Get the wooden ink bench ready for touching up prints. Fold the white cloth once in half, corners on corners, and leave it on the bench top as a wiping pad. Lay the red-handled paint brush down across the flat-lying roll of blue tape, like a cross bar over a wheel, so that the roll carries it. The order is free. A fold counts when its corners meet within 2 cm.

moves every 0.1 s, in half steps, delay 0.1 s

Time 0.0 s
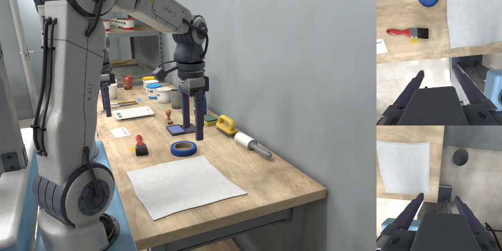C521 R499580438500600500535500406080e457494382 L421593529500600500535500406080e415493466

hold
L502504508500494500500
L507512522500484500500
L510524538500472500500
L515534553500462500495
L515542563500456500500
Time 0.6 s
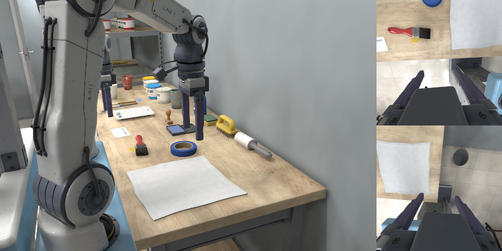C521 R499580438500600500535500406080e457494382 L422595533500600500543500410077e416494471

L517544567500452500500
L519546568500450500500
L522544568500450500495
L522544568503450499500
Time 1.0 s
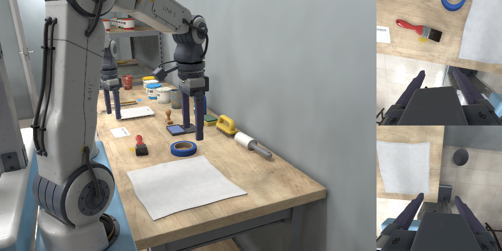C521 R499580438500600500535500406080e457494382 L425602543500600499564500423070e418498484

L524544569503450499500
L522546571503450499500
L522550571500450500495
L523554573500450500500
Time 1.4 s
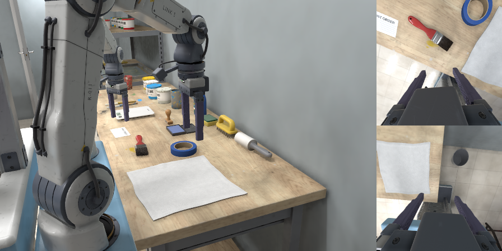C521 R499580438500600500535500406080e457494382 L428608552500600500580500441070e420502493

L523556573500450500500
L523558573501450498500
L522558575501450498493
L521558577503450499500
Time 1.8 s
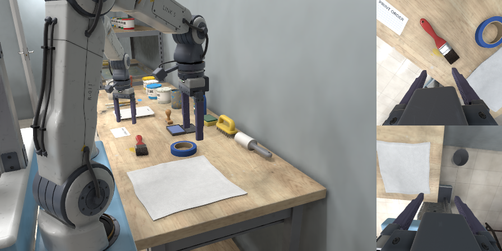C521 R499580438500600500535500406080e457494382 L431616563500600499593500464065e422509505

L522558578502450501500
L522562575502450501500
L522570568500450500500
L520574557500452500500
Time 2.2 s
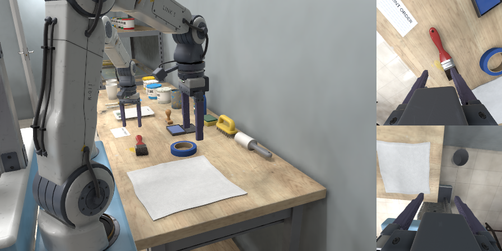C521 R499580438500600500535500406080e457494382 L435625575500600500600500490058e425520516

L518576546501456498500
L512566532503464499500
L507548522503476499500
L504530512502486501500
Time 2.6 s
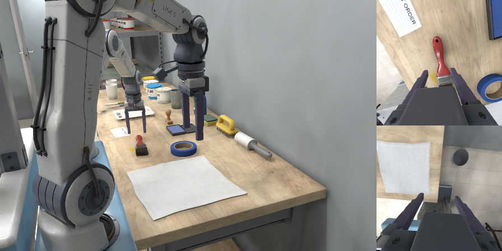C521 R499580438500600500535500406080e457494382 L437638584500600500599500516058e427532525

L501518506500492500500
L501510503
hold
hold
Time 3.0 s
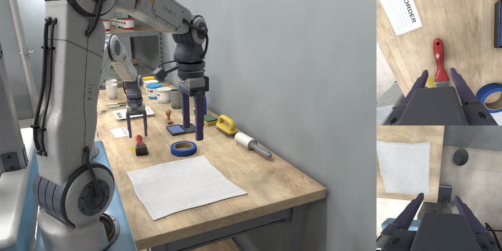C521 R499580438500600500535500406080e457494382 L438641585500600500598500521058e427534526

hold
L504512498
L508526496
L508538496
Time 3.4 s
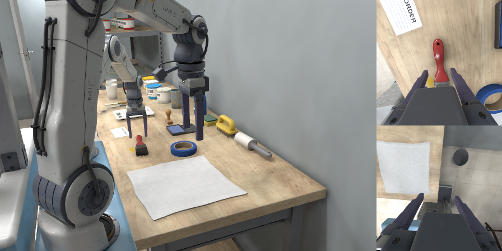C521 R499580438500600500535500406080e457494382 L438642585500600500598500521058e428535526

L505542496
L501538498
L500530500
L500520500
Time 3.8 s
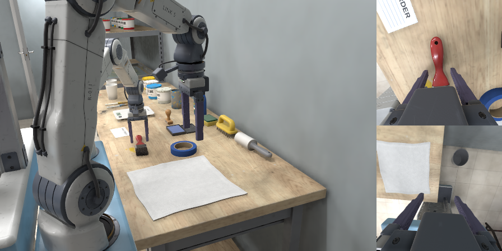C521 R499580438500600500535500406080e457494382 L439648584500600500598500521058e428538528

hold
hold
hold
L500500500500500500460
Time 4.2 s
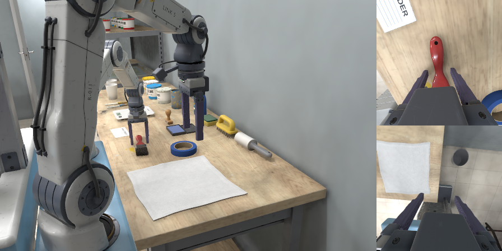C521 R499580438500600500535500406080e457494382 L439650584500600500598500521058e428539529

L500500500500500500460
L500500500500500500460
L500500500500500500490
L500500500500500500490
L500500500500500500490
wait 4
L500478500
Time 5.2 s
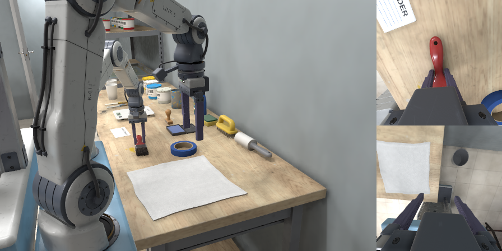C521 R499580438500600500535500406080e457494382 L439650584500600500598500521027e428539529

L501456498
L507424497500504500500
L516406494500510500500
L538414487500522500500
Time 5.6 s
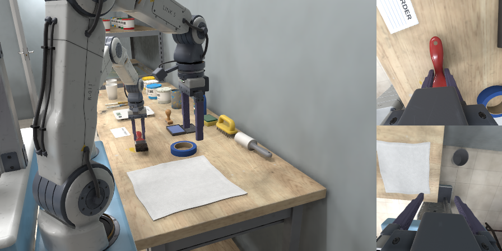C521 R499580438500600500535500406080e457494382 L439643584500600500598500520027e428536527

L558434479500536500500
L574464475500544500500
L583482474500550500500
L586492473500550500500
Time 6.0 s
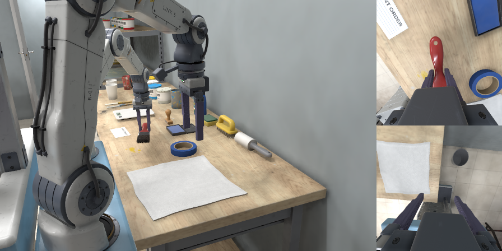C521 R499580438500600500535500406080e457494382 L448633581500600500600500503027e431529522

L587496472498552499500
L584496472498552499500
L581498473498552499500
L582498471500552500500
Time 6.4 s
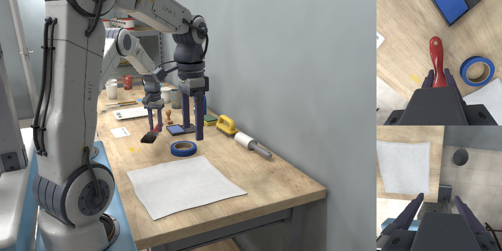C521 R499580438500600500535500406080e457494382 L462632577500600500596500472027e440529519

L583498469500552500500
L585498470500552500500
L585498470500550500500
L585498470500550500500
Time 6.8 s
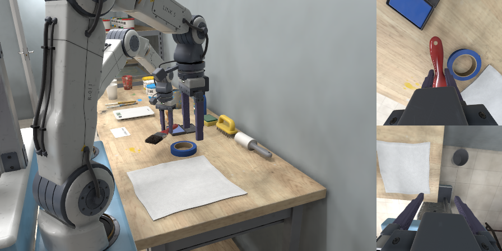C521 R499580438500600500535500406080e457494382 L475632572500600500585500447027e446530517

L585500470501550498500
L584506472501552498500
L582514471498550499500
L573518474500546500500
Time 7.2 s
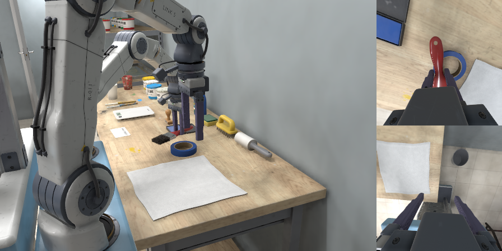C521 R499580438500600500535500406080e457494382 L488633568500600500567500426027e453532515

L561518478500538500500
L539512485
hold
hold
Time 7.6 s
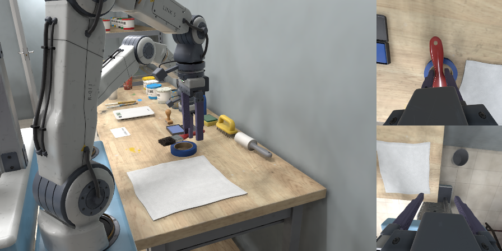C521 R499580438500600500535500406080e457494382 L496635565500600500555500416027e457535514

L504500498500502500500
hold
hold
L497516498
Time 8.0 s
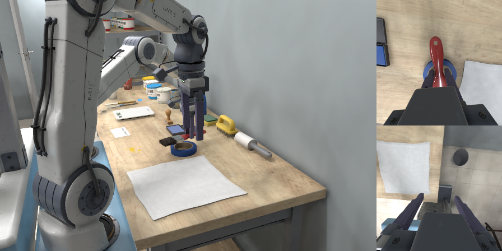C521 R499580438500600500535500406080e457494382 L496635565500600500554500416027e458536514

L495530497
L494540498
L496536499
L498530499
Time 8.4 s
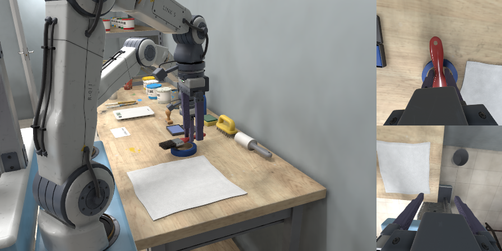C521 R499580438500600500535500406080e457494382 L496640565500600500554500416027e458538515

L498524499
hold
L500508500
hold
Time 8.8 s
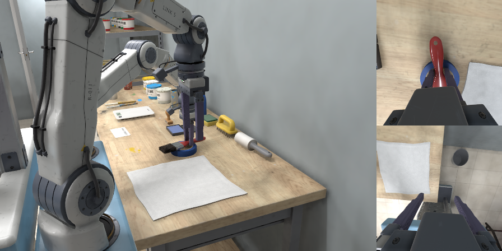C521 R499580438500600500535500406080e457494382 L495643565500600500554500416027e459539515

hold
hold
L500500500500500500514
L500500500500500500513
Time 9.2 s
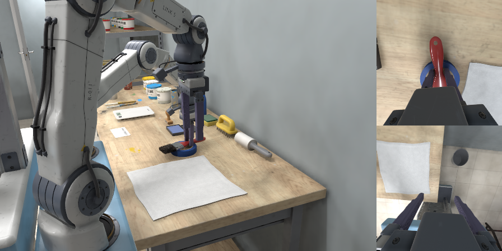C521 R499580438500600500535500406080e457494382 L496643565500600500554500416040e459539515

hold
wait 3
R509510508500510500500 L501476498
R519524518500520500493 L501450498
R533540530500534500500 L501418498500498500500
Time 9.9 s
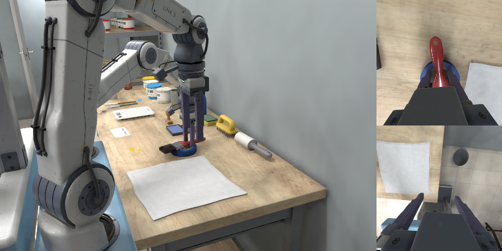C521 R500580439500600500533500406080e458494383 L496642565500600500554500416040e459538515

R540550537500542500496 L501398498500494500500
R546556543500548500500 L504398493500484500500
R549558545500552500500 L509410487500472500500
R546556543500550500500 L513434480500460500500
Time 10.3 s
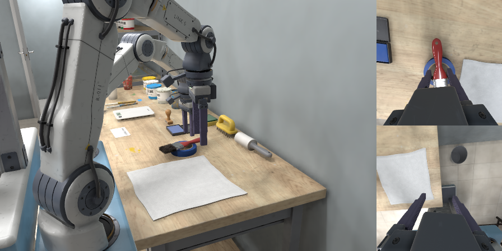C521 R505587443500600500515500401069e463497389 L496629564500600500556500417040e457532512

R542554538501546498493 L517456475500454500500
R540550534501542498500 L519474472500448500500
R538548533501540498500 L519486472500446500494
R540548534500540500500 L520492470498446499500
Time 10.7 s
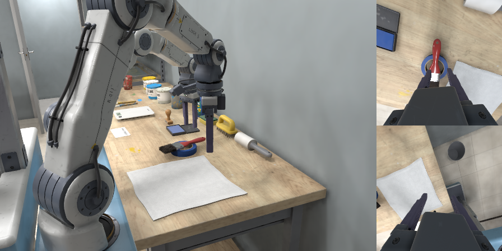C521 R512595450500600500490500401062e470501398 L498621561500600501573500432040e456527508

R540550534500540500492 L521494473498446499500
R542554538500540500500 L522496471498446499500
R544558539500542500495 L522498471500446500500
R548562540501544498500 L523500470500446500500
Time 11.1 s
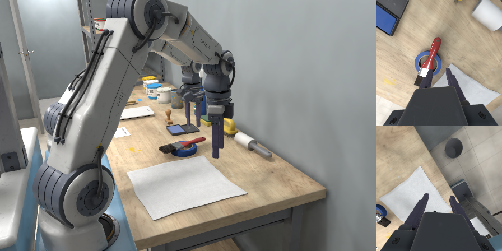C521 R518603455500600499469499405054e476507404 L501620557500600500590500455034e458526506

R551564542501546498495 L521502468500446500500
R556570545501548498500 L521502468500446500500
R559576549500550500494 L521504468500446500500
R559580552500552500500 L521508468499448502500
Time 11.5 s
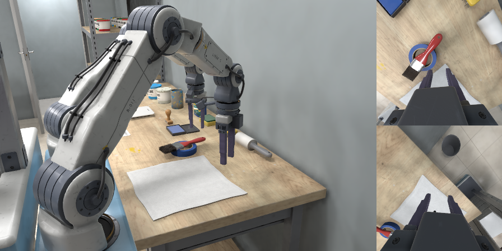C521 R527614462500600500444499417038e486518414 L505620552500600501599500486034e460525503

R559584552501554498496 L521514468500448500500
R555586551501554498500 L520534470500450500500
R550588548501554498500 L518556473500450500500
R539586538501550498500 L515584478498454499500
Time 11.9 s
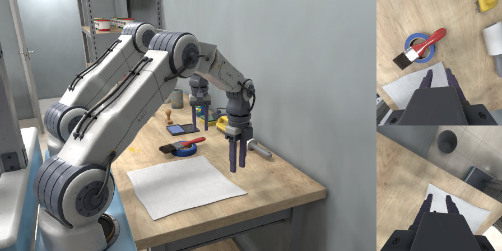C521 R534625469500600499425499434034e492529420 L508622547500600501599500511034e461525501

R530582530501544498500 L510602485498458499500
R519564518501534498500 L505594489500468500500
R512546511501524498500 L504574493500478500500
R507526504 L503546495500486500500
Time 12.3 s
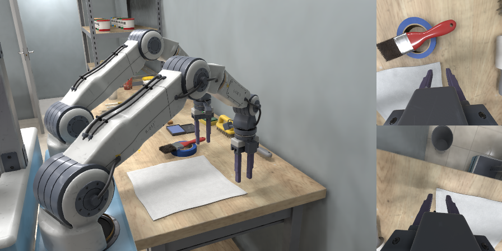C521 R540638475500600499411500454034e497542426 L510636545500600500594500533034e466531503

R505516503500508500500 L501526496
L501514498
hold
hold
